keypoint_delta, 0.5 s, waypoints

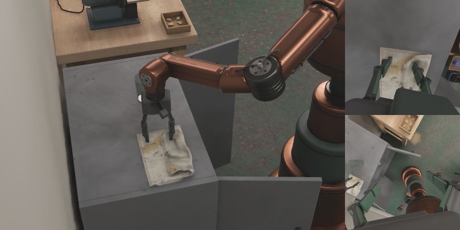R 166 851 1801, 0 100 0, 53 0 85, 138. L -80 1255 1303, 2 100 0, 100 -2 8, 70. Camera 2177, -2 67 75, 100 3 0

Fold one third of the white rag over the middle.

R499500500 L510505499521499504483502501
